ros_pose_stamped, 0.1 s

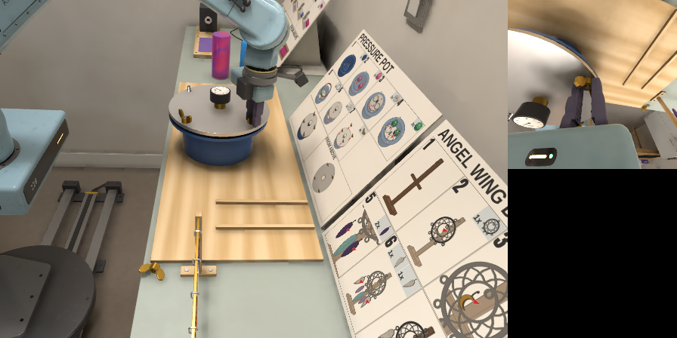R 659 -23 135, 0 0 -100, 46 -89 0, 13. Base. Camera 565 -737 549, 11 79 -60, 99 -8 8
pose: {position: {x: 0.6590, y: -0.0231, z: 0.1347}, orientation: {x: -0.971, y: -0.239, z: 0.001, w: 0.000}}
gripper: {position: 0.0135}
base: {forward: 0.0000, left: 0.0000, turn_left: 0.000}

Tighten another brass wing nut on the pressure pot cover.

pose: {position: {x: 0.6581, y: -0.0242, z: 0.1357}, orientation: {x: -0.987, y: -0.159, z: 0.001, w: 0.000}}
gripper: {position: 0.0000}
base: {forward: 0.0000, left: 0.0002, turn_left: 0.000}
